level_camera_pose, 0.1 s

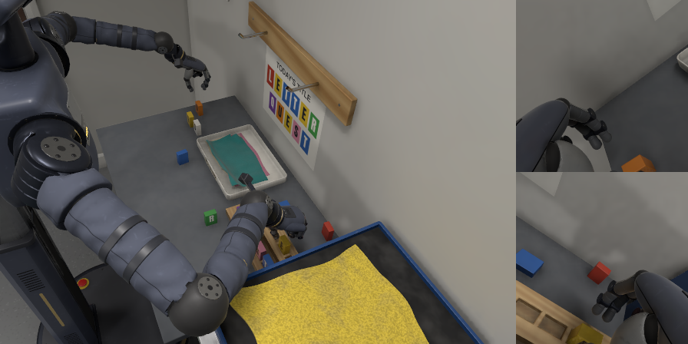R 108 895 645, -3 100 7, 91 -1 42, 31, tips 15 23 124, 24 70 125, 6 70 125, -10 40 66, -21 39 59. L -193 890 1300, 0 100 0, -89 0 -45, 32, tips 15 -23 124, 24 -71 125, 6 -71 126, -10 -40 66, -21 -39 59. Base. Camera 1011, 3 72 70, 100 -4 0
R527724411497600507591499542031t500500500i500500500m500500500r500500500l500500500 L452723575500600500411500455032t500500500i500500500m500500500r500500500l500500500 B500500500

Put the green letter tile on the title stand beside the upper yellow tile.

R523724413498600506585498552032t500499500l500500499
